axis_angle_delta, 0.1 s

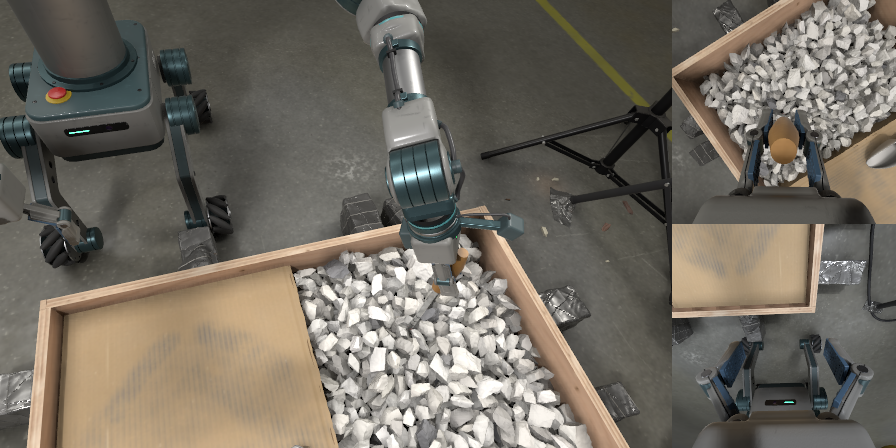R 522 -27 483, 0 0 -100, 0 -100 0, 96. L 691 537 440, 27 37 -89, 83 -56 2, 28. Camera 884 248 981, -50 22 -83, 29 95 8

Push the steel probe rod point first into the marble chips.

right position: 0.0 0.0 -0.1
left position: -0.4 -0.2 -0.8; rotation: 0.11 0.03 0.99 4.0; gripper: 0.0
